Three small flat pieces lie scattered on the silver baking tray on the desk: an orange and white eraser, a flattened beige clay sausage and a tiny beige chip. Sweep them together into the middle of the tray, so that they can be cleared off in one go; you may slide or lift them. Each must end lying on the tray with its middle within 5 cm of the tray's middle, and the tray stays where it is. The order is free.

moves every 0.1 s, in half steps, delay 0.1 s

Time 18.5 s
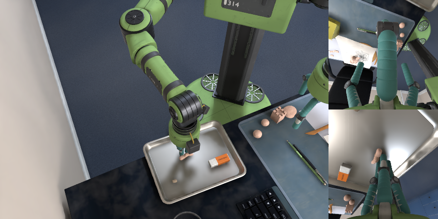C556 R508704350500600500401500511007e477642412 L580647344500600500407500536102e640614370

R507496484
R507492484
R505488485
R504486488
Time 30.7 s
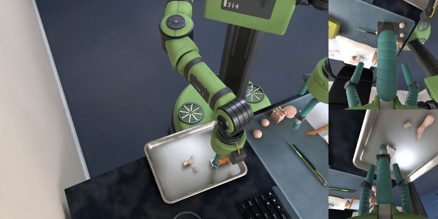C556 R535699340500600500401500516049e504639403 L580647344500600500407500536102e639615370

R498514501
R500520500
R500524500
R502522499
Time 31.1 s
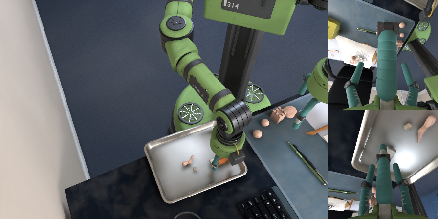C556 R535702340500600500401500516049e504640403 L580647344500600500407500536102e639615370

R503520501
R502514499
hold
R500502500
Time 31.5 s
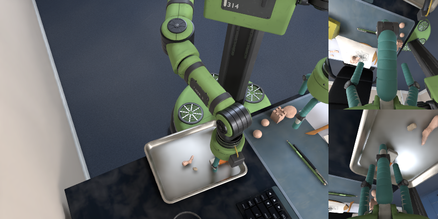C556 R535704340500600500401500516049e504641403 L580647344500600500407500536102e639615370

R500500500500500500491
hold
hold
hold
